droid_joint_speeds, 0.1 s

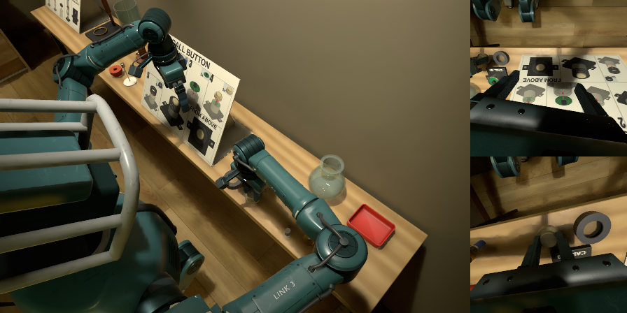R joints 87 12 -93 96 -93 87 -99, 405 24 26, 0 0 -100, -6 100 0, 30. L joints 101 64 -71 109 106 -116 39, 386 309 234, 0 0 -100, 18 98 0, 110. Torso joints 255. Base. Camera 130 -321 817, 33 49 -81, 76 -64 -8

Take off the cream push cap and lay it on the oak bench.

[0.00, 0.00, 0.00, 0.00, 0.00, 0.00, 0.00, 0.63, 0.00, 0.00, 0.00, 0.00, 0.00, 0.00, 0.00, 0.00, 0.000, 0.000, 0.000, 0.00]
